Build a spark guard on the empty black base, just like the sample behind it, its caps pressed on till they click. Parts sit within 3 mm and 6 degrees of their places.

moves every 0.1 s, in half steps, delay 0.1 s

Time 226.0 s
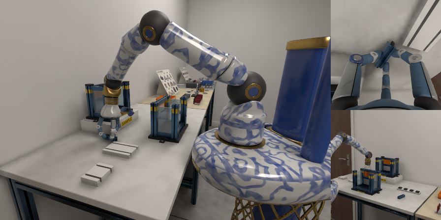C516 R437584426491598485453482414027t500481647i519511647m481512646e494477390

R508434482
R514444458501496499500
R523454436501494499500
R530458422501494499500
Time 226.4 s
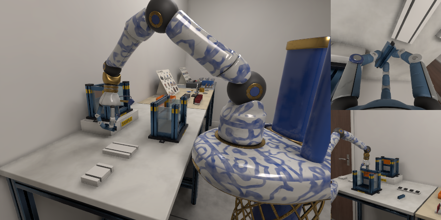C516 R439570422491599485454483413027t500481647i519511646m481512646e499469385

R533458420501494499500
R533458417501494499500e552458450
R533458414503492497500
R532458415503492497500
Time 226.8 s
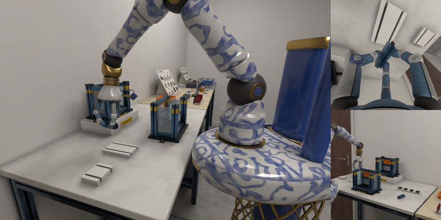C516 R446561404492599486457484411027t500481647i519511646m481512646e511458375

R533458417501494499500
R533458417501494499500
R532458415501492499500
R533458417500492497500
